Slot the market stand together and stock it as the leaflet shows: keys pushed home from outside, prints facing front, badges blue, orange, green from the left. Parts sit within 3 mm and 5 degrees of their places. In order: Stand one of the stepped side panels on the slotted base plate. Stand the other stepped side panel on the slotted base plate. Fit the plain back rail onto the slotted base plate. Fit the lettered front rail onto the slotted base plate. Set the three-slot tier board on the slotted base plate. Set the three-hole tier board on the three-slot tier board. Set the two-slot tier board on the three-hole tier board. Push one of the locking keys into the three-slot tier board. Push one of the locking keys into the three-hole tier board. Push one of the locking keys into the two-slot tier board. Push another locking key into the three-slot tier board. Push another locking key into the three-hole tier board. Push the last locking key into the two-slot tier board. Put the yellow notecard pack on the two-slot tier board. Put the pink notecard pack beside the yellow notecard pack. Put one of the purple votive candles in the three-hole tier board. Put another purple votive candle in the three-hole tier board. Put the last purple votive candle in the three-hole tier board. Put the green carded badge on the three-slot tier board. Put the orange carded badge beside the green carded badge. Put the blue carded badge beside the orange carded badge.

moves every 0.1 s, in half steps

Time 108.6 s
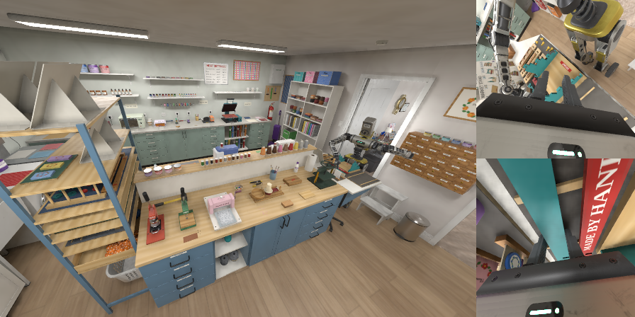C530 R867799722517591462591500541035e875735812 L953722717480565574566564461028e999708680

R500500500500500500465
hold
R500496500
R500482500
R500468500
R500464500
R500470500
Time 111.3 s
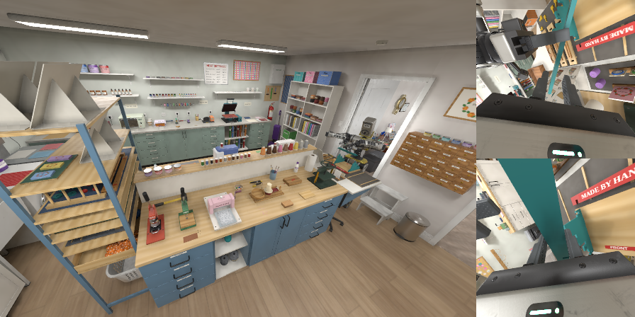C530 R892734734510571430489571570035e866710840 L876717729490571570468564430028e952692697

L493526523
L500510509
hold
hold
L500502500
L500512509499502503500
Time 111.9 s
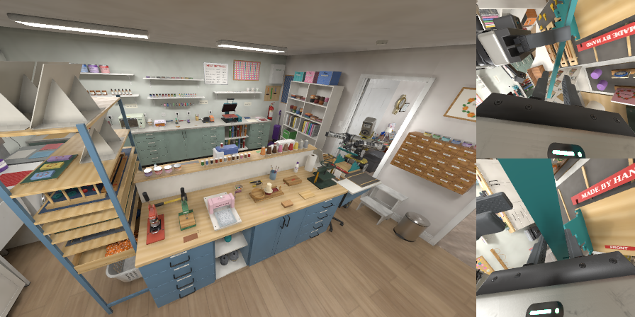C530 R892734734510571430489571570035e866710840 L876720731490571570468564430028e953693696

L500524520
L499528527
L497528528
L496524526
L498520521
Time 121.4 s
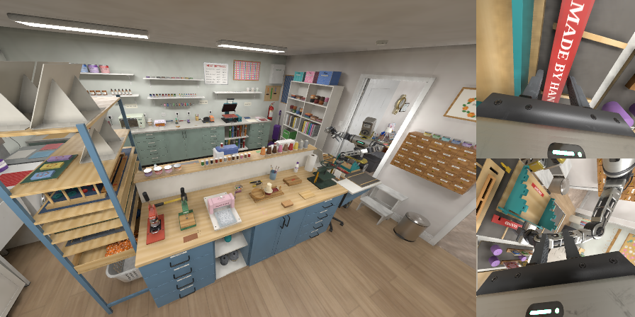C530 R877709775563566459571430495028e870699860 L877799738500600499409500459047e936711712

hold
L502500499500500500460
L502500499500500500460
L499500498500500500464
hold
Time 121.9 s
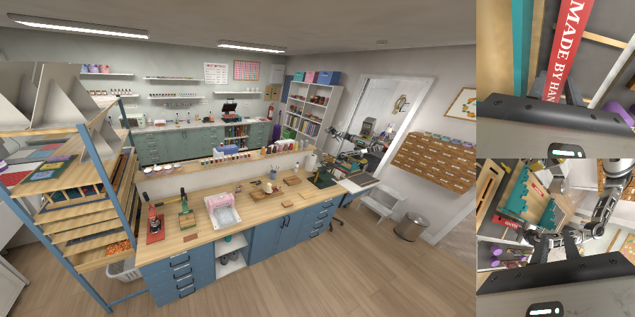C530 R877710776563566459571430495028e870699860 L877799737500600499409500459035e936711712

L500496500
L501482502
L500468500
L500464500
L500470500
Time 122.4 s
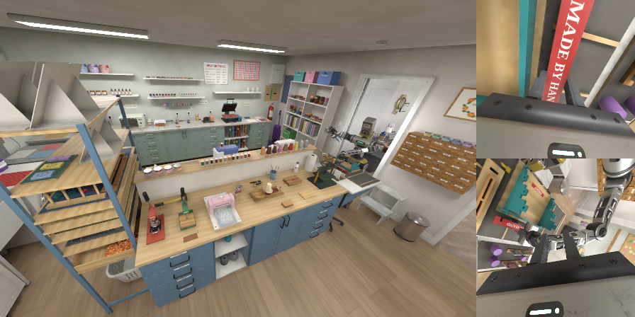C530 R877710776563566459571430495028e870699860 L877794738500600499409500459035e937708712

L500484500
hold
hold
R486514484504504498500 L498474501502504505500
R472528466509508496500 L496446502503510512500
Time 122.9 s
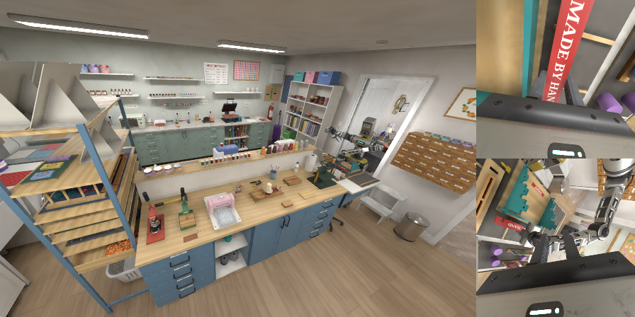C530 R876711774563566459570429494028e870699858 L877790738499600500408499460035e938705710

R458542449515512495500 L494428501504522524500
R449550439519514494500 L492422508506530534500
R447552434519516494500 L494416522507536541500
R447554434519518494500 L497414538508538542500e551452462
R454552440517516495500 L499414551509538544500e551458467
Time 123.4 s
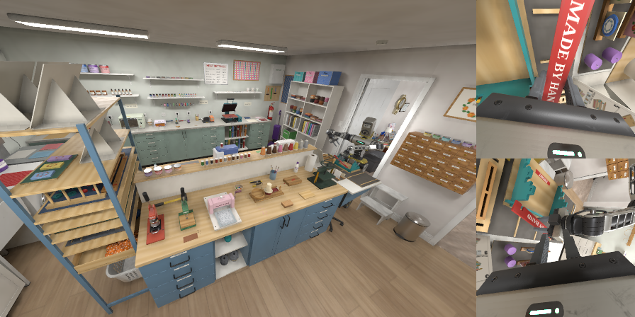C530 R863723758562569462564428473028e867701839 L876768742468594510406470486035e950691700

R469552444514512496500 L500416555509538544500e545466473
R495550454508508499500 L502420558509538544500
R520550465 L503426560508536542500
R527542477 L503440551506530534500
R524530485500502500500 L504458538506522524500
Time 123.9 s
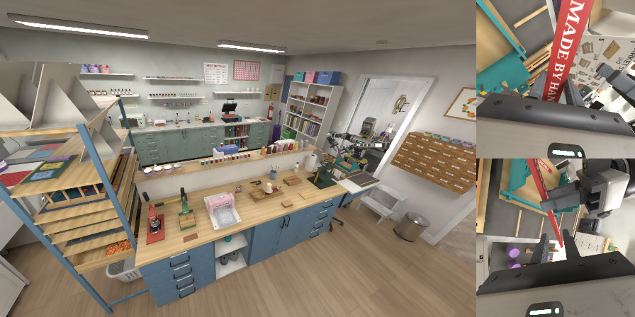C530 R862736748561570463560429464028e867706828 L876749756443576530423437510035e960686694

R514516492 L503478521503512512500
L501496506
R500500500
hold
hold
hold
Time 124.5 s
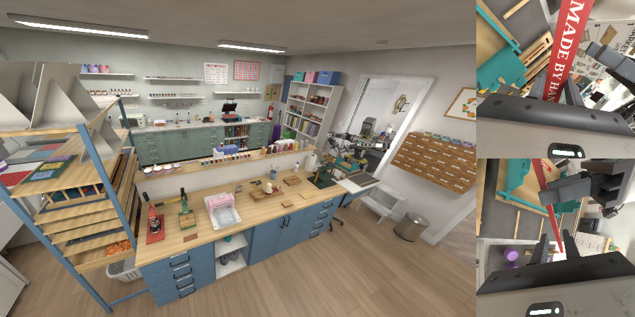C530 R864739746561570463560429464028e867707829 L876745760439571536429432515035e960686693

R510512493
R521524488501500502500
R524528485
R522526486
R523526488
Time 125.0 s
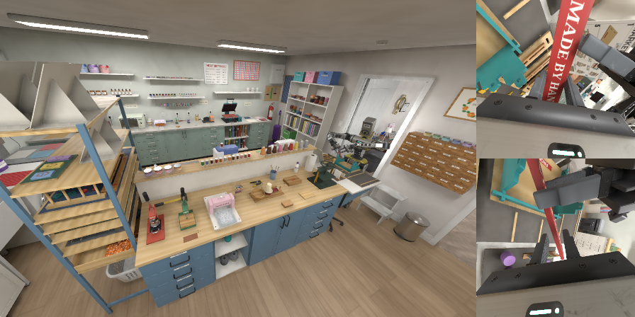C530 R869744743560571463561429464028e867709829 L876745760440571536429432515035e960686693

R517522490
R510512493
R505504496
R502502499
hold
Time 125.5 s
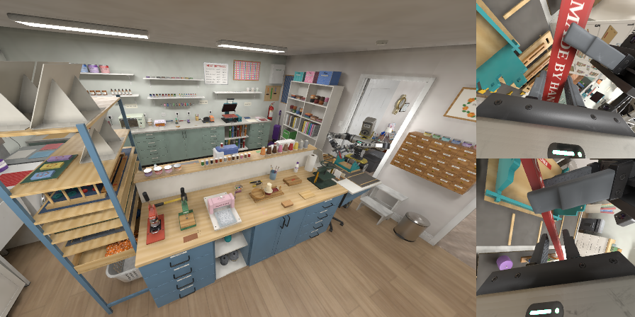C530 R872747741560571463561429463028e867710828 L876745760440571536429432515035e960686693

hold
R500500500500500500472
hold
hold
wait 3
L500500500500500500521
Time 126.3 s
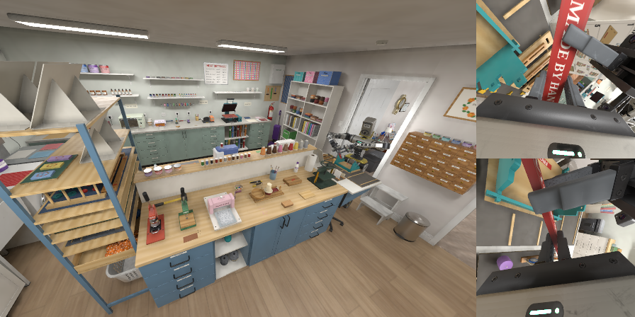C530 R872747742560571463561429463008e867710828 L876745760440571536429432515035e960686693

hold
hold
hold
L508488494
L524470485
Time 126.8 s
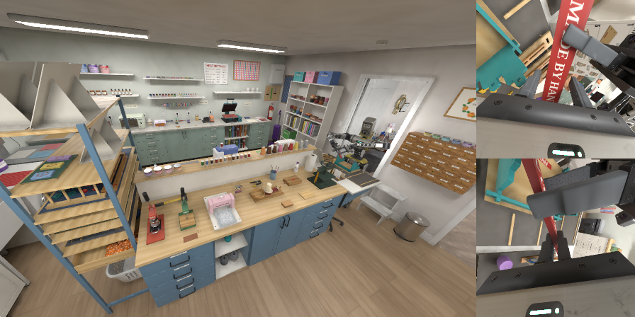C530 R872747742560571463561429463008e867710828 L876745760440571536429432515056e961686693

L540454476
L549444467
L545452454e568492470
L533470435e566508466
R512502508500496504500 L519486415
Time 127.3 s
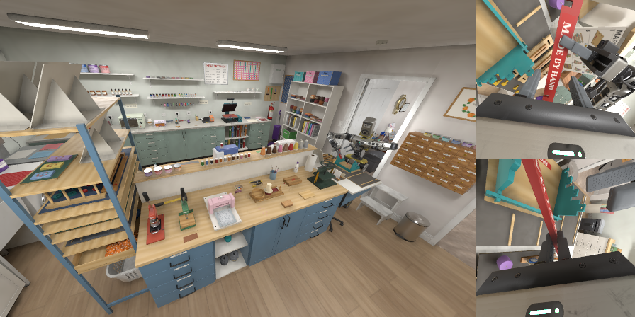C530 R872747742560571463561429464008e867710828 L888732748439571536429431515056e978684685

R538506522499488512500e498486534 L512496398
R567510538496480521500e496478545 L510500395500500500474
R589512548495472528500e499476551 L509500397
R602520549494468531500e501478541 L509500413
R607528540492466532500 L507500436
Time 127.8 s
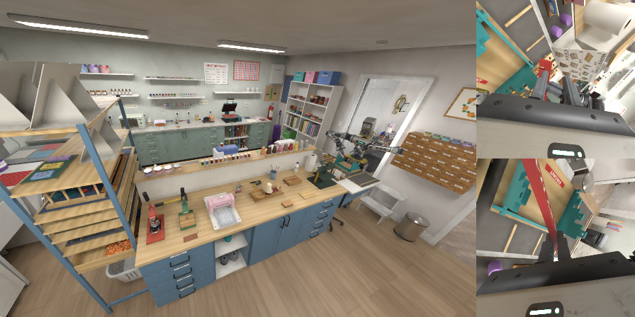C530 R891751751550581471580443480008e866705839 L891732721439571536429431515030e992694677

R610534530492464532500 L503502462
R610540517495466533500 L500500485
R610546506495466533500
R607548494493466534500
R602552483492466532500 L500500500
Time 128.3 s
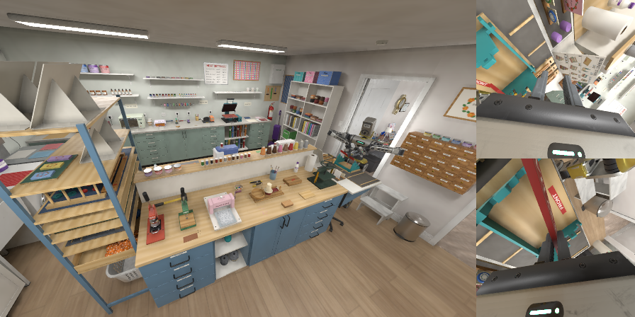C530 R921763755530593479595472512008e869699828 L891732717439571536429431515030e994696676

R597558472492468532500
R590558467494470531500e558482369
R580556464493472529500e567490379
R558552472494478520500e560504408
R529550487498488510500e532520449
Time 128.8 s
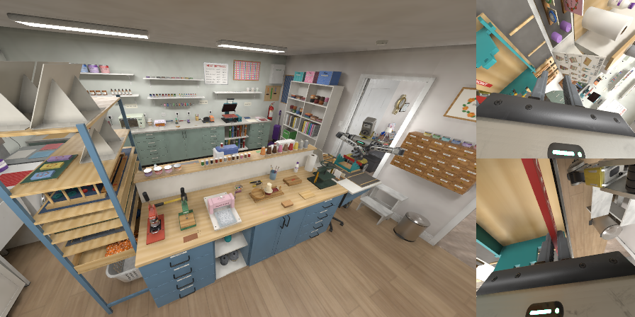C530 R943778747510597478592499539008e883696797 L891732716439571536429431515030e994696676

R507536497e511520480
R500516500
hold
hold
hold
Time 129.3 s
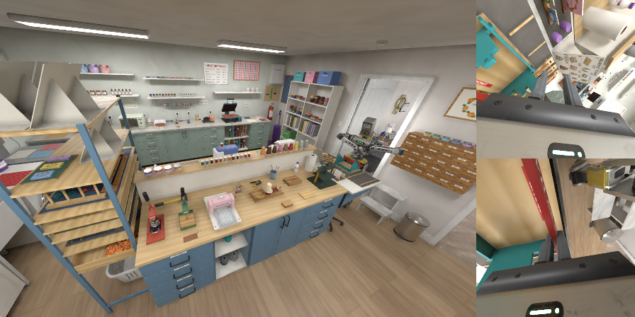C530 R944783746510597478591500541008e884699794 L891732717439571536429431515030e994696676

R498502501504500494500
R498504501505500487500
R498508501
R500508500
R499506498
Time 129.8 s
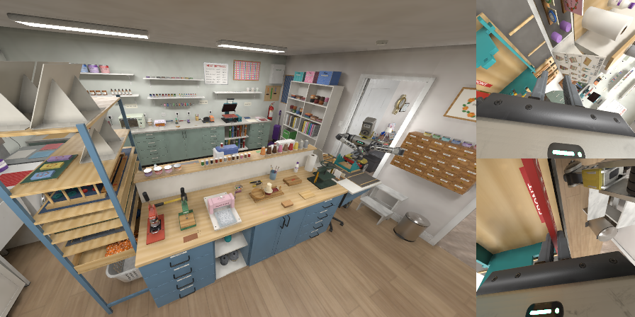C530 R944784746515597481591494540008e882702796 L891732717439571536429431515030e994696676

R497504497
R498502501501500502500
R501504502498502505500
R503506501497500508500
R503510501497500508500
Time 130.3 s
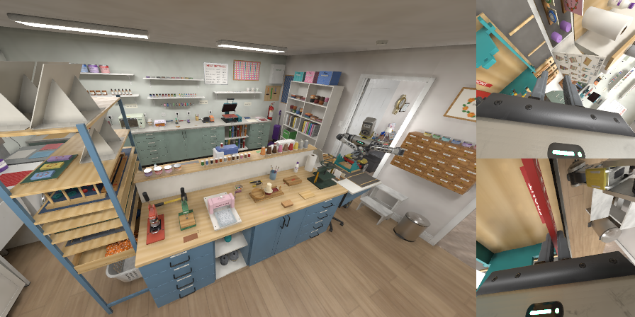C530 R944786746511597479591498540008e883702794 L891732717439571536429431515030e994696676

R501514502498500505500
R500514500499500503500
R500516500
R500516500
R500510500
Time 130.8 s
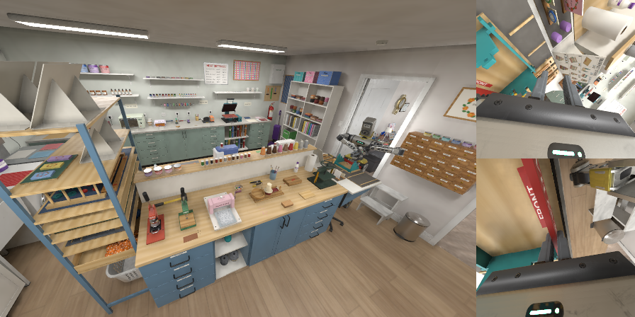C530 R944790746510597478592500540008e884703793 L891732717439571536429431515030e994696676

hold
hold
R500510500
R500520500
R500516500
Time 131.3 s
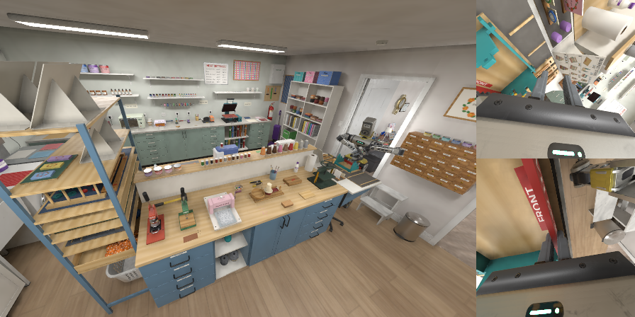C530 R944793746510597478592500540008e885705792 L891732717439571536429431515030e994696676

R498506501501500502514
R498502501
R500500500500500500500
hold
R501496502
R498474505
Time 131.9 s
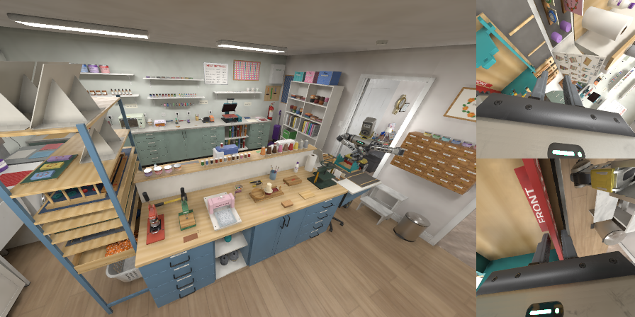C530 R944793746509597478591500540022e885706792 L891732717439571536429431515030e994696676

R493448514e490456522
R486432528500492500500
R478428540500480500540
R469428558499468498540
R459428571499458498539
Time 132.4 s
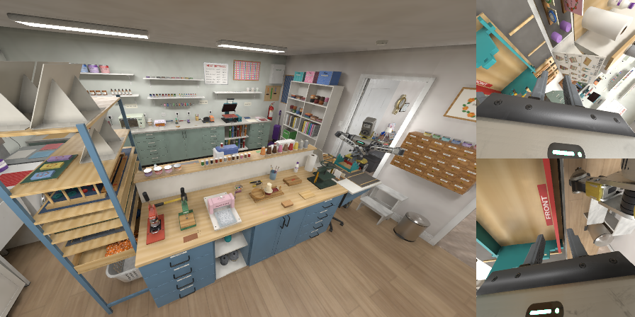C530 R939776755513597479585500552059e878693805 L891732716439571536429431515030e994696676

R452432578501450497500
R447440583501448497500
R436456583501448497500
R427474583501446497500
R419498579500446496500e491540629
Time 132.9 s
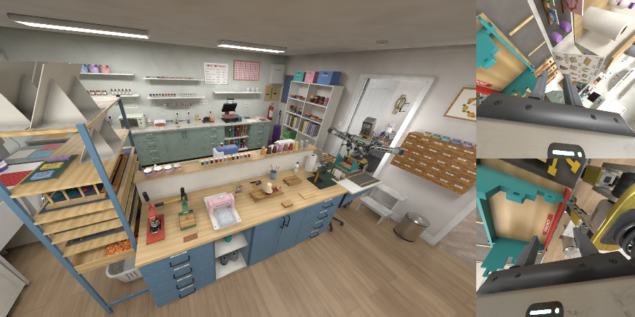C530 R923761777523597487551499586067e869694842 L891732717439571536429431515030e994696676

R413516576501448497500e501542616
R408526569501450497500e509546594
R407534565501450497500e513542579
R403540558501450497500e513532560
R400544551500450500500
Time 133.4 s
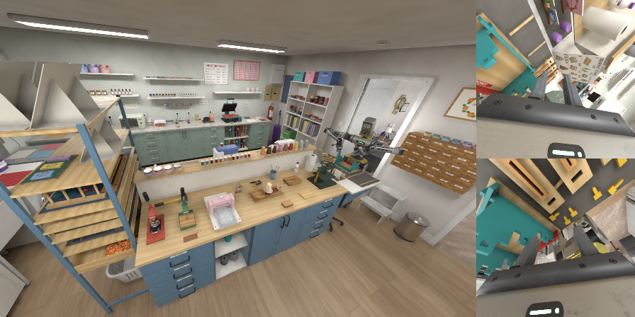C530 R901767794529596497511499599067e871705867 L891732717439571536429431515030e994696676

R396546542500450500500
R395550535502452499500
R402552530502454499500
R417552526502460499500
R452550519500476500500
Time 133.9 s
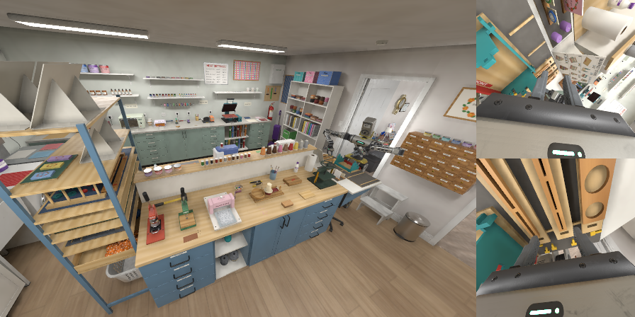C530 R873780805529595511464501593067e871711868 L891732716439571536429431515030e994696676

R488544512501490502500
R501528506
hold
hold
hold
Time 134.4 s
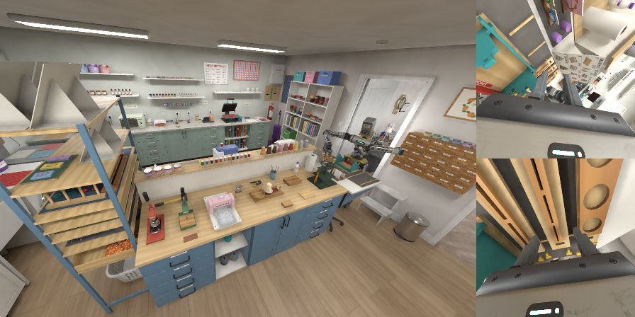C530 R872786806528595512460500592067e871713867 L891732716439571536429431515030e994696676

R504516500
R509532500e497506493
R510540502e499508492
R508538503
R509534505
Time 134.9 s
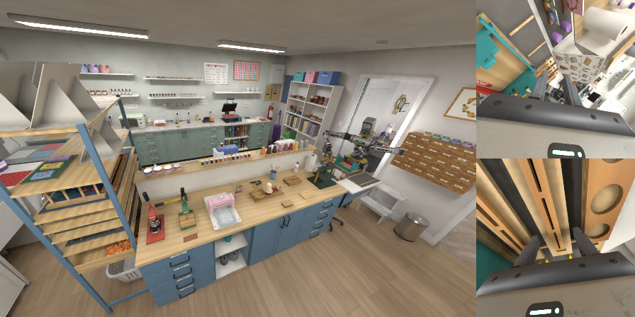C530 R873794807528595512460500592067e870715866 L891732717439571536429432515030e994696676

R508528503
R505518502
R503506501
hold
hold
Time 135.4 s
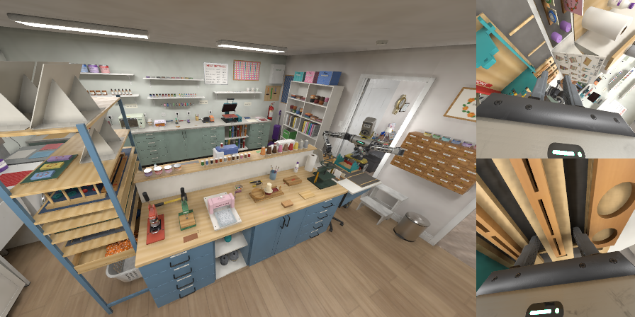C530 R875798807528595512460500592067e870717866 L891732716439571536429431515030e994696676

R500500500502498499460
R500500500502498499460
R500500500500500500460
R500500500499500498490
R500498500500500500490
